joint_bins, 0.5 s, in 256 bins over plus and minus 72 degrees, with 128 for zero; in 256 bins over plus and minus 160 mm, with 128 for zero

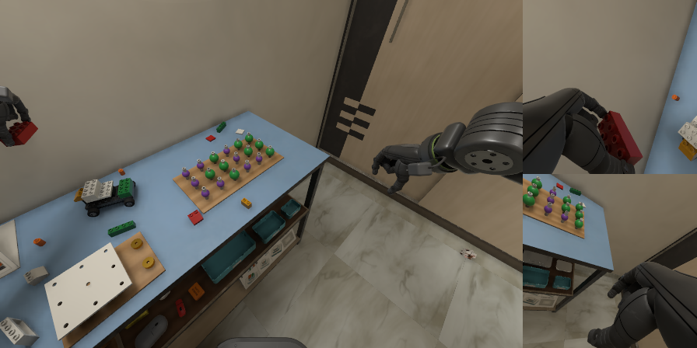R joints 119 82 -107 134 75 -69 46, 435 -274 196, -1 0 -100, 98 17 -1, 30, tips 13 10 105, 12 69 105, 5 36 63, -8 34 55, -18 33 50. L joints 126 79 -107 92 68 -81 23, 509 527 277, -8 26 -96, -96 -29 0, 40, tips 12 -3 105, 12 -73 105, 5 -37 53, -8 -36 47, -19 -35 43. Torso joints 633. Base. Head 0 46. Camera 138 -5 524, 69 0 -72, 0 -100 0

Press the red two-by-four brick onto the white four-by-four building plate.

128 128 128 127 128 129 127 96 128 128 128 128 128 128 128 128 128 128 128 128 128 128 128 128 127 128 128 128 128 129 79 128 128 128 128 128 128 128 128 128 128 128 128 128 128 128 128 133 121 125 128 128
